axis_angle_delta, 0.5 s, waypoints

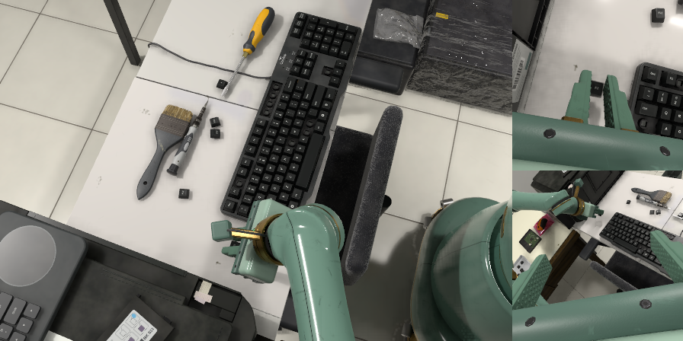R 403 -134 393, 50 69 -52, 71 -67 -21, 110. L 622 220 49, 53 -1 -85, 1 -100 2, 15. Camera 512 395 851, 13 -35 -93, -95 -30 -2

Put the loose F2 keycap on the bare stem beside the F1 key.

right position: 0.0 0.0 0.0
left position: 1.5 -6.5 1.3; rotation: 0.02 -0.28 -0.96 1.2; gripper: 1.3
